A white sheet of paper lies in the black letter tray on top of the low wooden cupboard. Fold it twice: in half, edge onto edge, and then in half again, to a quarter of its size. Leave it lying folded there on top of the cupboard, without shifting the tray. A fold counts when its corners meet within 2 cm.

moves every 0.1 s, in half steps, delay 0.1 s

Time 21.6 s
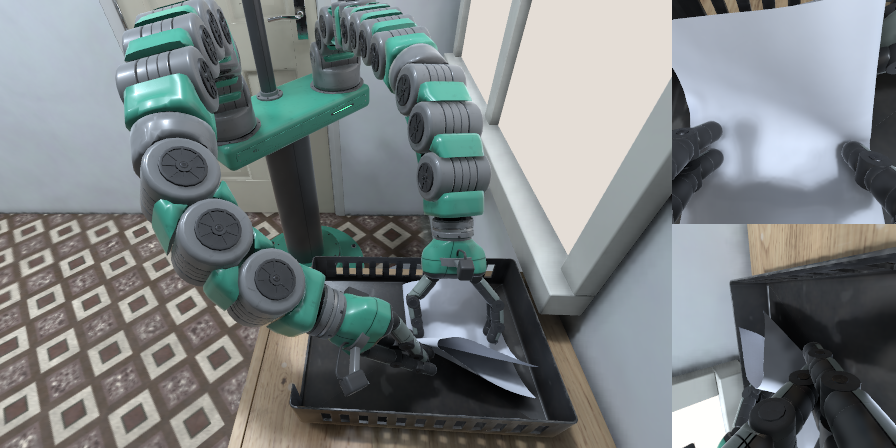C542 R525608308583556494444583504000t500523643i512524658m488523658e447537363 L538624323499582442401506510091t500554645i512446646m488446646e529551424

R516492514499504506500 L485508502t500505500
R517492515502502506500 L488508503t500504500
R521494518503502508500 L488508503
R518496517501502509500 L492508503
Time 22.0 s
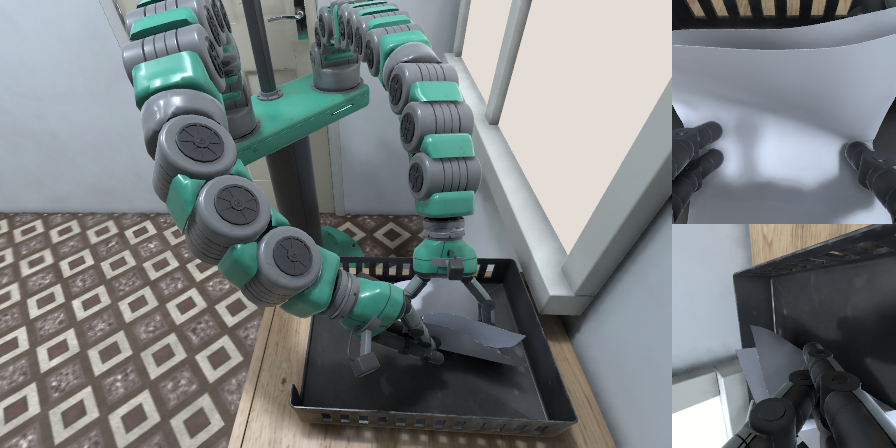C542 R529606311580559492441581506000t500523643i512524658m488523658e450532366 L535624323499582442401506510094t500556645i512446646m488446646e526550424

R512498511 L494508502
Lt500502500
hold
hold
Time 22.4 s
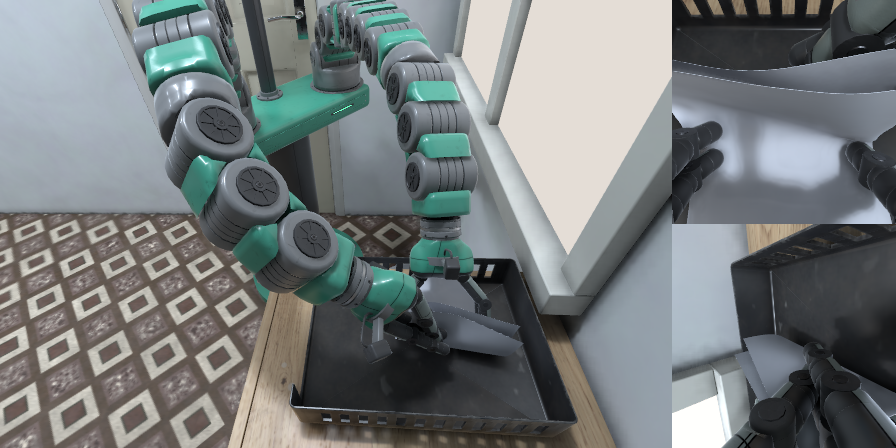C542 R531606313578562492438578506000t500523643i512524658m488523658e453529368 L534624324499582442401506510094t500556646i512446646m488446646e526549424

L501488509t500502500
L501468521t500501500
R500498500 L505448537t500499500
L505440553t500498500
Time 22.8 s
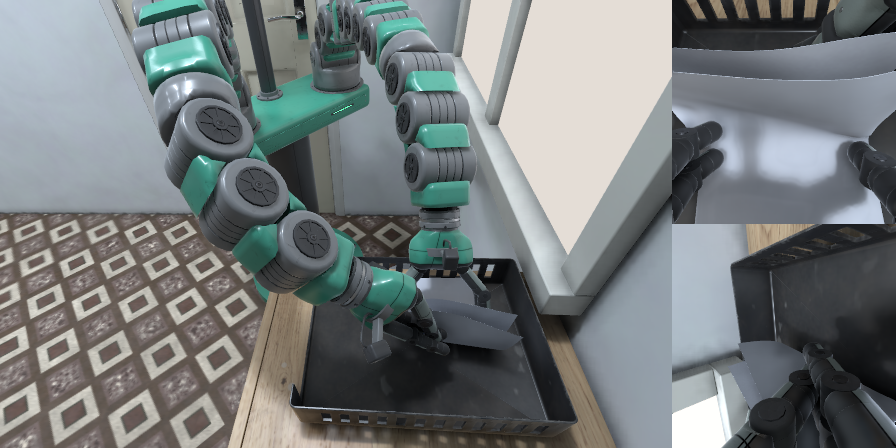C542 R531606313578562492438578506000t500523643i512524658m488523658e453529368 L534620327499582442401507510095t500558646i512446646m488446646e525545426

L506436562t500498500
R499500503 L507432564
R500500514499500503500 L509434566
R501500528500500507500 L508442573506502501500
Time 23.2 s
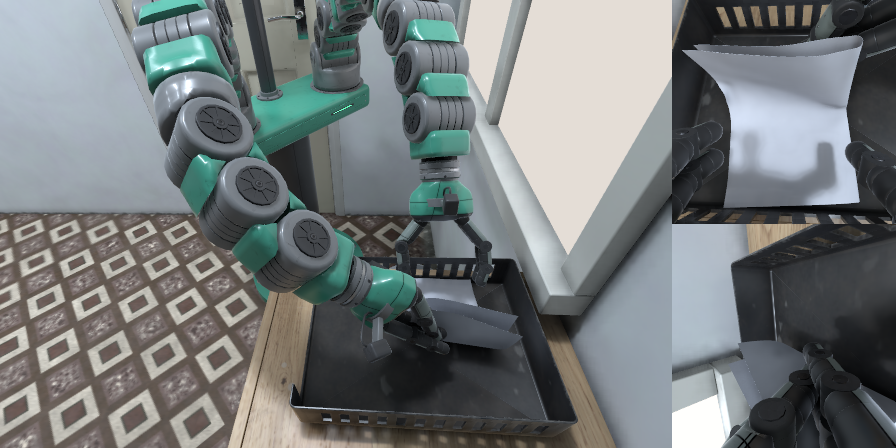C542 R531606314578562492438578506000t500523643i512524658m488523658e453529368 L536606340500581442401507510093t500556646i512446646m488446646e525526435

R502500537501500509500 L509446577509500499500
R502502537502500511500 L511450581512500500500
R501504535502500511500 L511456585514500500500
R503508534502498511500 L513454580513500501500
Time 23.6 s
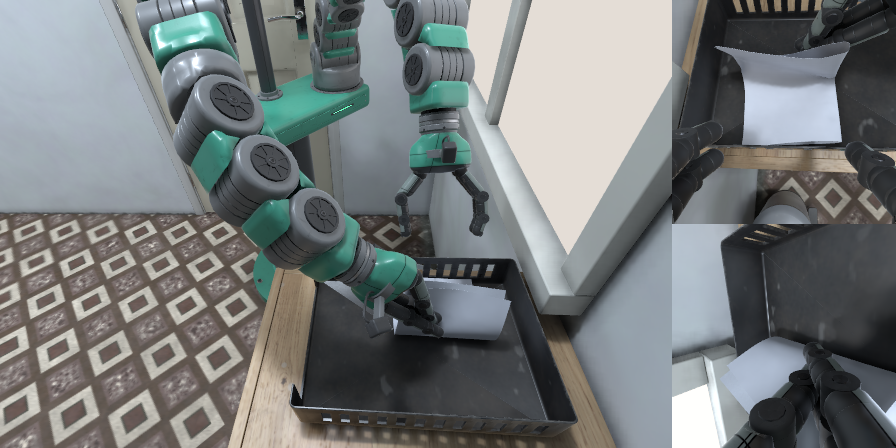C542 R531606321574567492434574507000t500523643i512524658m488523658e455524372 L538596356500584445401507511093t500556646i512446646m488446646e525510447

R503510531502498511500 L507474552
R503512527500500512500
R501516523500500512500 L500500500504500500500
R502520522502500511500
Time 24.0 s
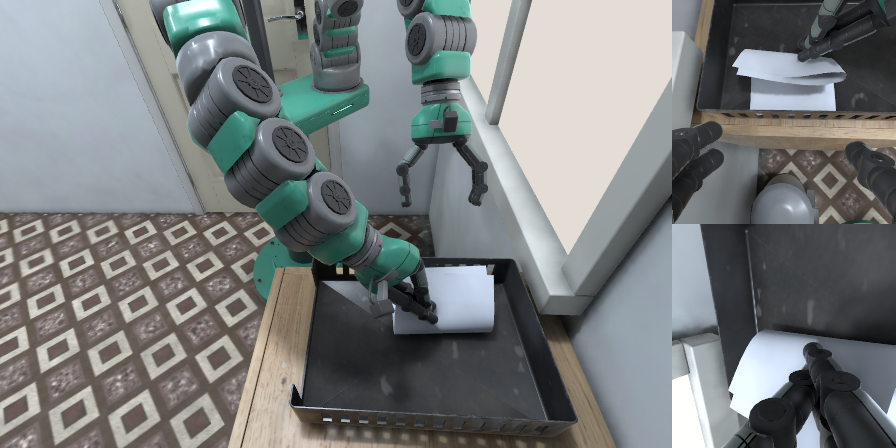C542 R531609327569572492428569507000t500523643i512524658m488523658e458521376 L539591365500586449401506511093t500556646i512446646m488446646e525501455

R502522522503500508500
R501520521501500509500
R500514514
hold
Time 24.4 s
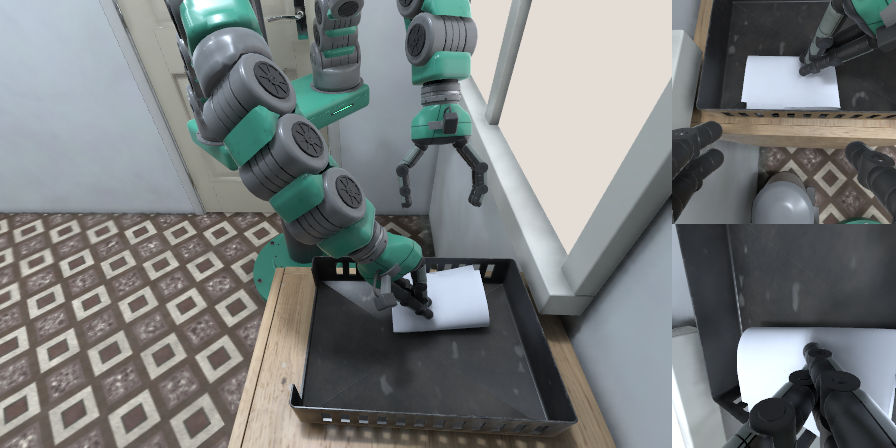C542 R532613331564576493424565508000t500523643i512524658m488523658e462520379 L539591365500587450401507511093t500556646i512446646m488446646e525501454

hold
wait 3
R499506503
R499512506501500502500
R500516504
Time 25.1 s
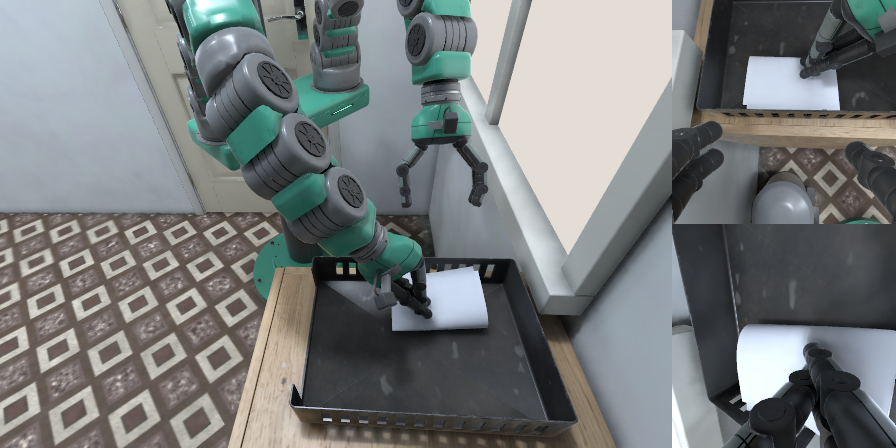C542 R532614332564577493424564508000t500523643i512524658m488523658e462520379 L539591365500587450401507511093t500556646i512446646m488446646e525501454

R501518502500500504500
R500518500500500504500
R500516500500500504500
R500510500i500488498
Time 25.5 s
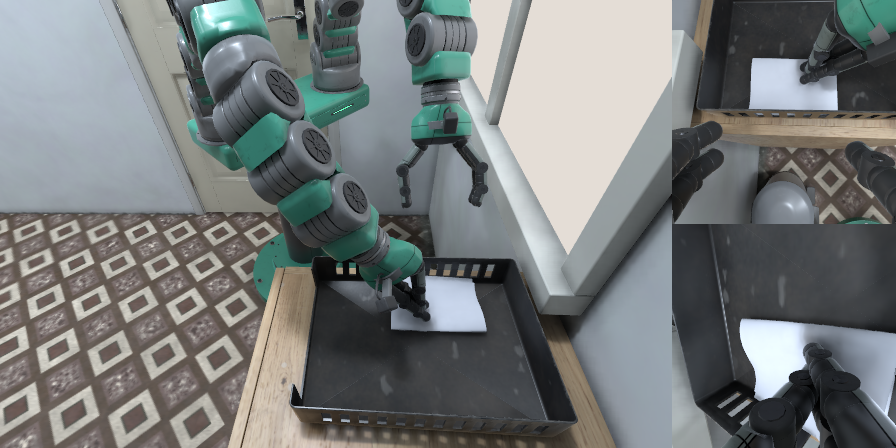C542 R532617333562578494422562508000t500523643i512523658m488523658e464522379 L539591365500587450401507511093t500556646i512446646m488446646e525501454

R500500500i500486498
R499480498i500485497m500488498
R497460495i500483497m500486498
R484444486i500487498m500489498
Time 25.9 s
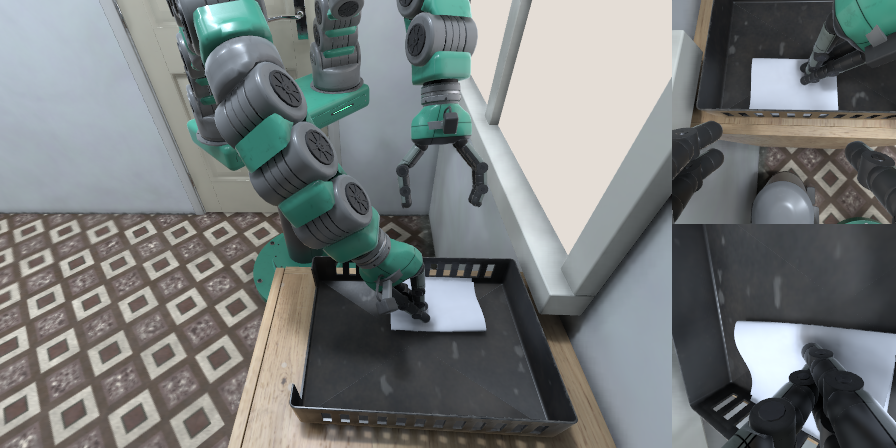C542 R531617332561579494421561508000t500523643i512522658m488523658e464521379 L539591365500587450401507511093t500556646i512446646m488446646e525501454

R469438477501500497500m500493499
R451438467i500489498m500491499
R437438460500500496500i500487498m500488498 L500502496
R425442457m500488498 L497510469503502501500
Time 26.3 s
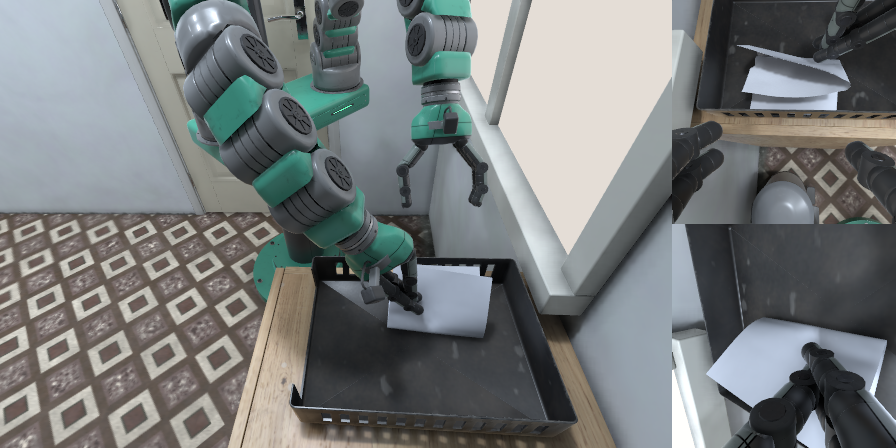C542 R525605328562578494422562508000t500523642i512522658m488523658e458514379 L539591365500587450401507511093t500556646i512446646m488446646e525501454

R422450459500498496500i500488499m500490499 L493520440504504500500
R415464464t500513489i500489499m500489499 L491528425504506500500
R409474468i500490499m500489499 L491528423503506501500
R409480472t500513488i500493499m500488499 L489526424503506501500
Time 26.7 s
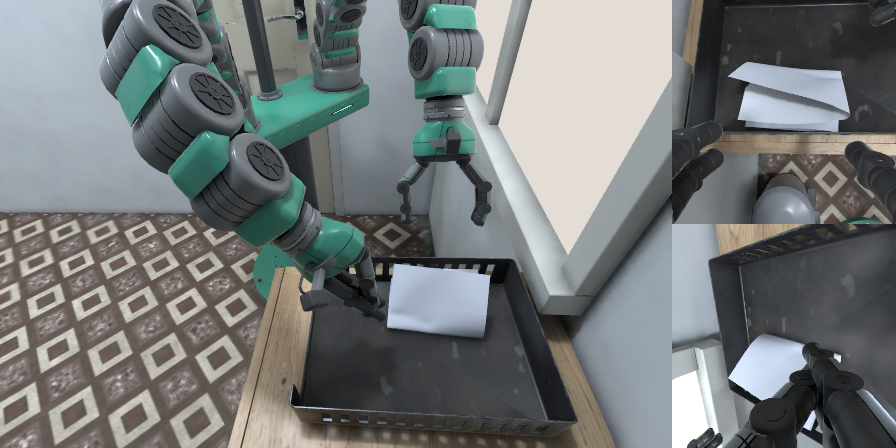C542 R509594319564577493424564508000t500523642i512523658m488524658e444510376 L538594355499588453401506514093t500556646i512446646m488446646e525510445

R410480470t500516486i500491499m500488498 L489526424503506501500
R426482476 L491524437
R442486483t500517485 L495518451500504500500e500562460
R453490485t500516486 L496514460500504500500e494558464
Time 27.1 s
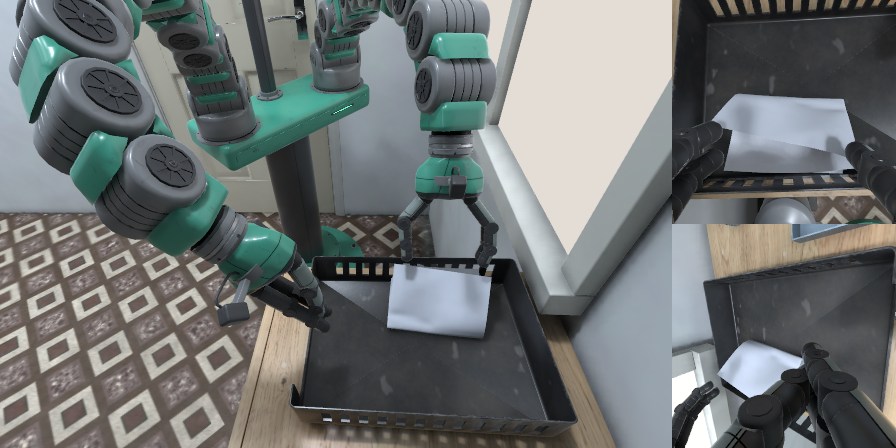C542 R491590314564577493424564508000t500521643i512522658m488522658e431508374 L536599340497590456402506518093t500556646i512446646m488446646e527526432

R455492486t500515487i500493499m500490499 L495514463e492566465
R470494490t500518485 L497510476500502500500e493546478
Rt500517485
Rt500515487i500494499 L501502497
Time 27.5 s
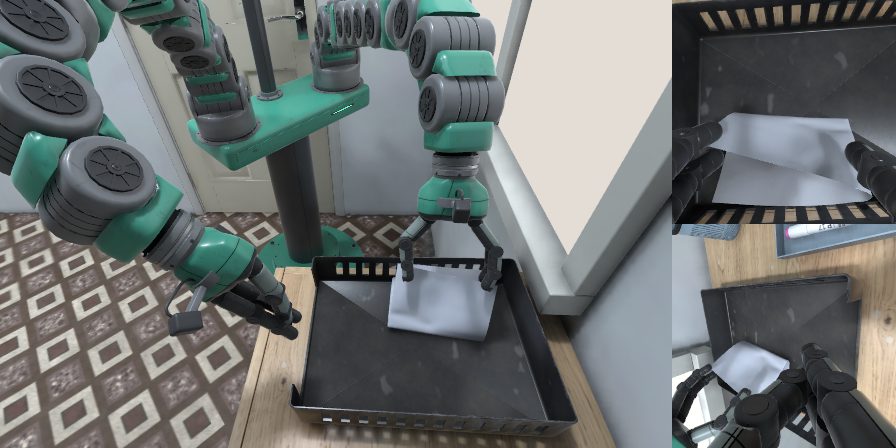C542 R482588311564577493424564508000t500521642i512522658m488521658e425508372 L535602333496590457402505520093t500556646i512446646m488446646e526539425

R500500500t500518483m500491499
Rt500517484m500492499
Rt500517483 L500500500
Rt500515486
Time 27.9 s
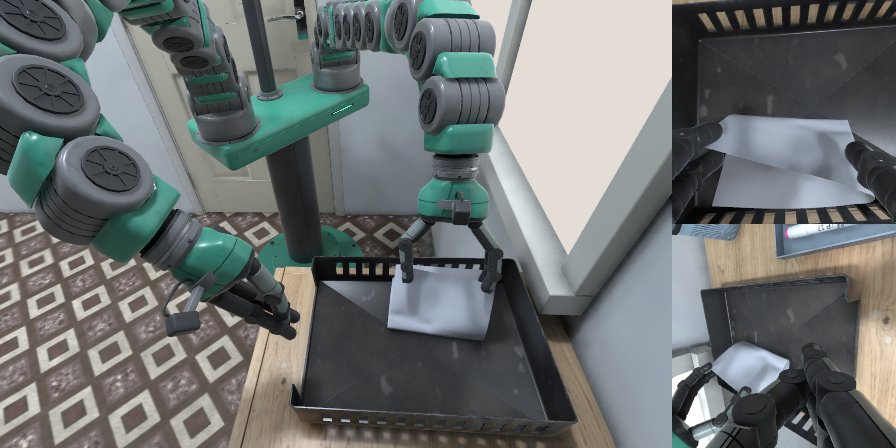C542 R482588311564577493424564508000t500521642i512522658m488521658e425508372 L535602332496590457402505520093t500556646i512446646m488446646e526539425

Rt500514486
Rt500516484m500493499
hold
Rt500517483
Rt500516483 L499496503
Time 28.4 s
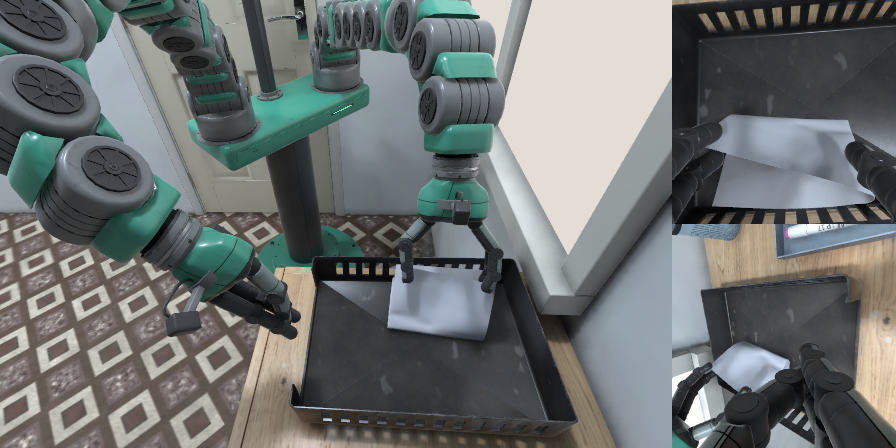C542 R482588311564577493424564507000t500519641i512520657m488519657e425508372 L535602332496590457402505520093t500556646i512446646m488446646e526539425

L500484507
Rt500517482 L502472511
Rt500517483i500497500 L501466513
Rt500517483 L500470512
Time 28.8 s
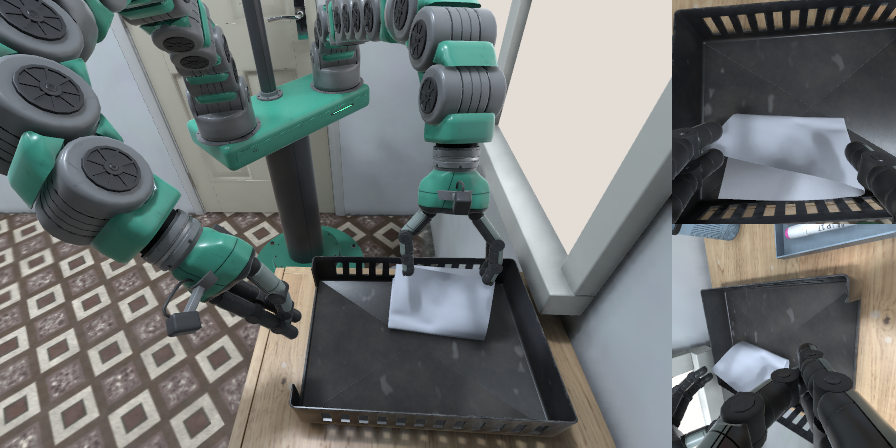C542 R482588311564577493424564507000t500518641i512519657m488518657e425508372 L536598334496590456402505520093t500556646i512446646m488446646e526535426

Rt500516484
Rt500516485
hold
Rt500515485
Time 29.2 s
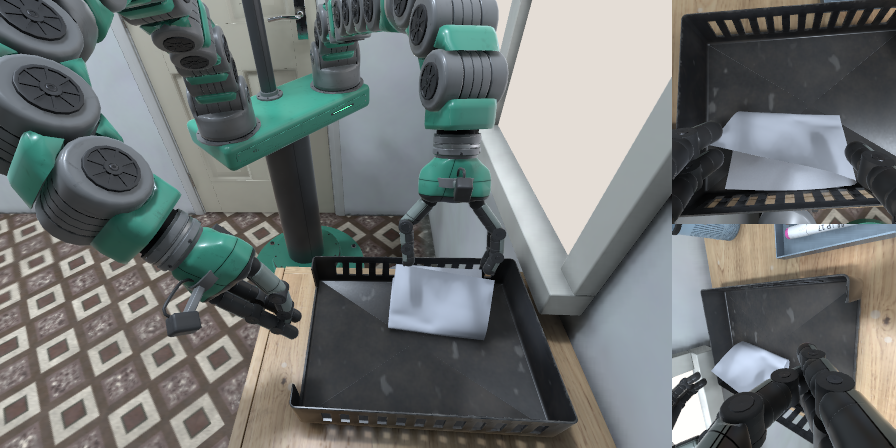C542 R482588311564577493424564507000t500518641i512519657m488518657e425508372 L536595335496590457402505520093t500556646i512446646m488446646e526532428

Rt500516485
Rt500518483
Rt500515486m500496499
Rt500516486
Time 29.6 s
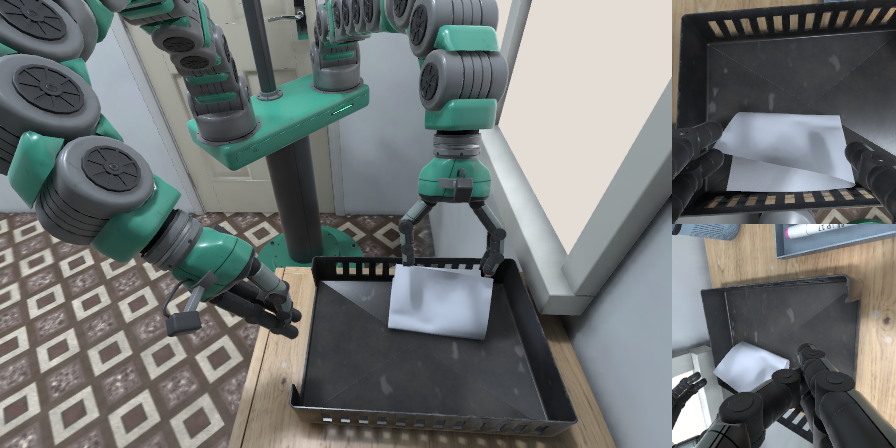C542 R482588311564577493424564507000t500518640i512519657m488518657e425508372 L536595335496590457402505520093t500556646i512446646m488446646e526532428

Rt500515487
Rt500515487
hold
hold
Rt500517485 L494512475491510501500
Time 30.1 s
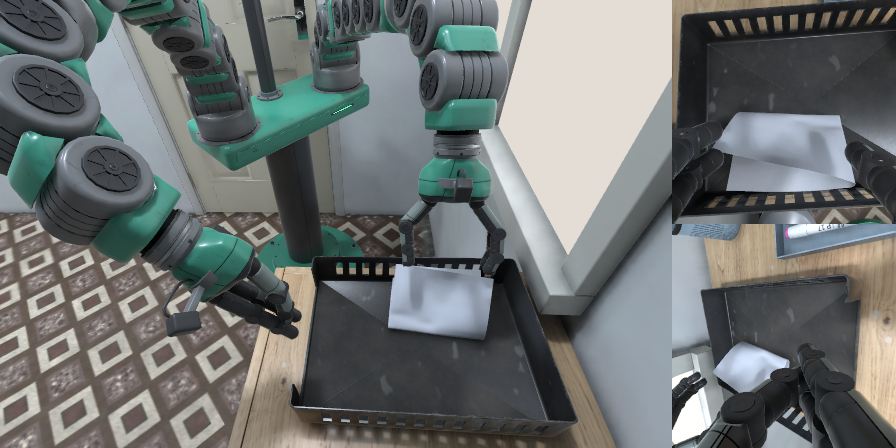C542 R482588311564577493424564507000t500517641i512518657m488518657e425508372 L536595335496590457402505520093t500556646i512446646m488446646e526532428

Rt500518485 L488528451481522503500
Rt500514488 L488542448481522503500
Rt500516486i500498500 L490546459485514502500
Rt500516487m500496499 L491552468488508503500
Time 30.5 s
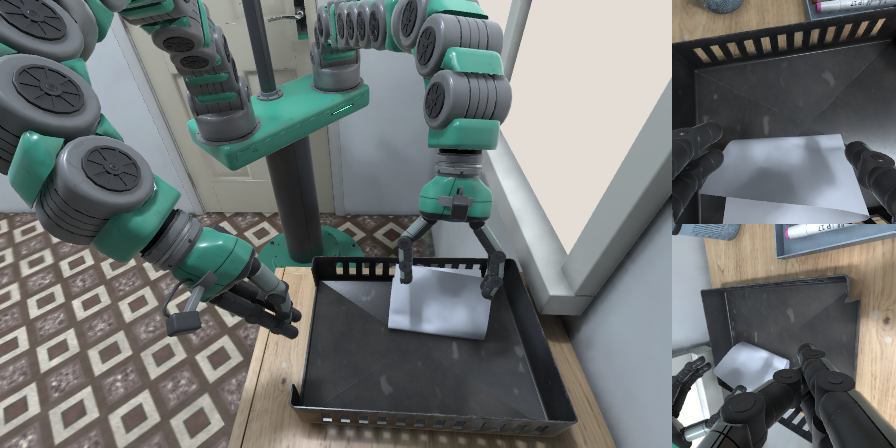C542 R482588311564577493424564507000t500518641i512519657m488518657e425508372 L534600328490586450405506530093t500556646i512446646m488446646e529541425

Rt500514489m500496498 L495554477
Rt500515488 L498552485494500502500
Rt500513489m500496498 L496548490
L499538498
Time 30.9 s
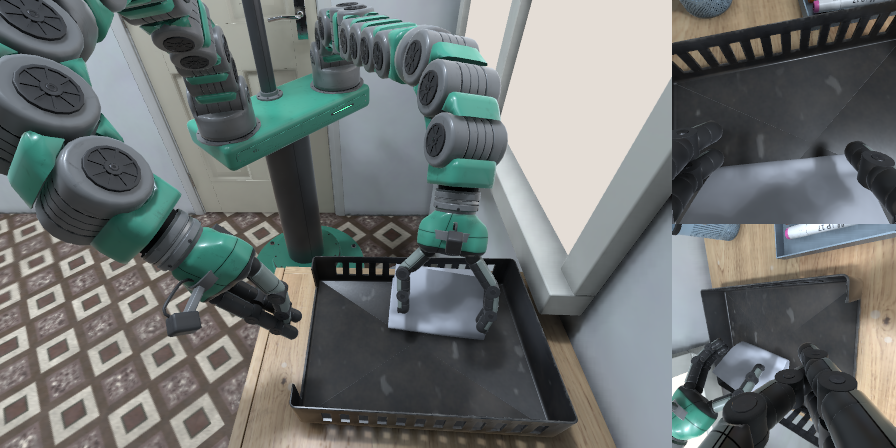C542 R482588311564577493424564507000t500519641i512520657m488517657e425508372 L532611322487583445406507533093t500556646i512446646m488446646e530551423

Rt500512489m500494499 L501530502
Rt500512490i500497500m500497500 L504522510
L503518512502500499500
Rm500495500 L504510514
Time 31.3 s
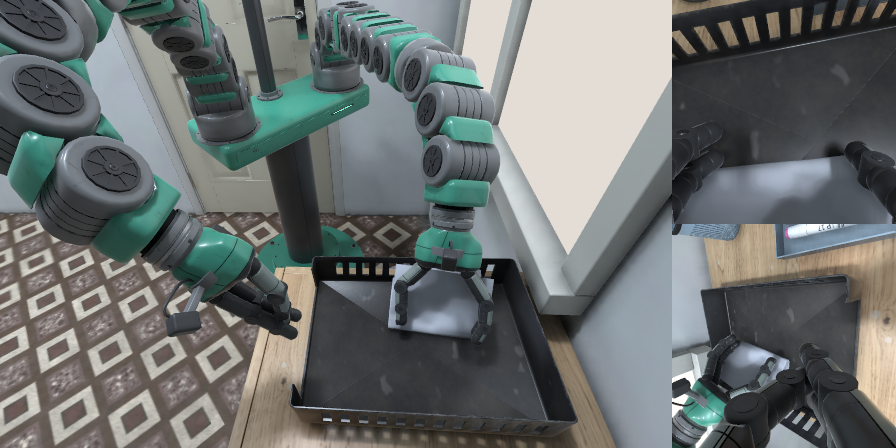C542 R482588311564577493424564507000t500520640i512521658m488517656e425508372 L532618323487582445406507533093t500556646i512446646m488446646e530552423

Rt500511491m500496500 L502510515503500498500
Rm500497500 L503510512504500500500
Rt500512490m500499500 L502510506504500500500
Rt500511490m500499500 L503514505
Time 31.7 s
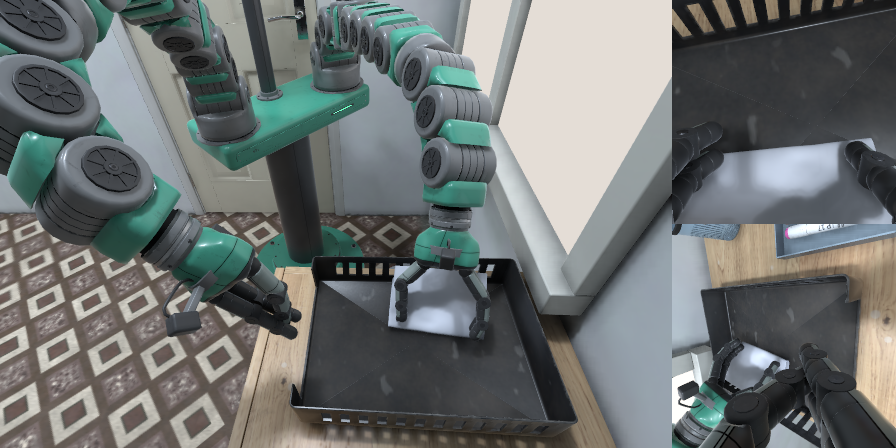C542 R482588311564577493424564507000t500519641i512520658m488518657e425508372 L533620326487583446406507533093t500556646i512446646m488446646e531549424

Rt500513489m500499500 L500514504502500499500
Rt500515486m500499500 L499514503502500499500
Rt500511490m500499500 L500516500503500498500
Rt500513489m500498500 L500514500
